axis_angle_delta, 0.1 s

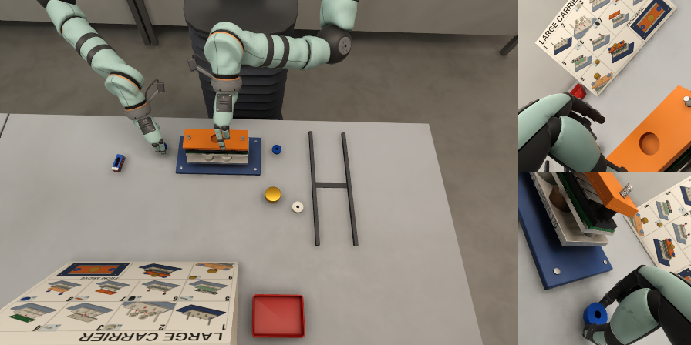R 408 -225 15, 0 0 -100, 91 42 0, 13, tips 12 21 105, 13 55 105, 6 37 53. L 434 -32 150, 0 0 -100, -100 0 0, 49, tips 13 3 105, 12 -81 106, 6 -37 62. Base. Camera 814 41 792, -39 2 -92, -1 100 3

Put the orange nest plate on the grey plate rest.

right position: 0.0 0.0 0.0; gripper: 0.0; thumb: 0.1 1.1 -0.2; index: 0.2 -1.0 -0.3; middle: 0.0 0.0 0.0
left position: 0.0 -0.1 -0.1; rotation: -0.27 0.36 -0.89 0.2; gripper: 4.9; thumb: 0.0 0.0 0.0; index: 0.0 0.0 0.0; middle: 0.0 0.0 0.0
base: 0.0 0.0 0.0
